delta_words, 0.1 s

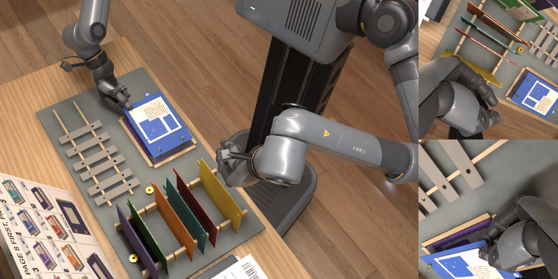R -155 1029 786, 78 23 -58, -18 97 14, 0, tips 17 42 123, 24 53 124, 6 53 124, -14 43 56. L 86 834 537, -30 36 88, 5 -92 39, 5, tips 17 -36 124, 24 -58 124, 6 -58 124, -14 -58 121. Camera 1091, 5 83 56, 100 -6 0

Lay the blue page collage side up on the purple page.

R right 1 down 2 near 1 tipaway 1t506529485i499482492m500486492r500500500 L right 0t501499500i500501500m500500500r500500500
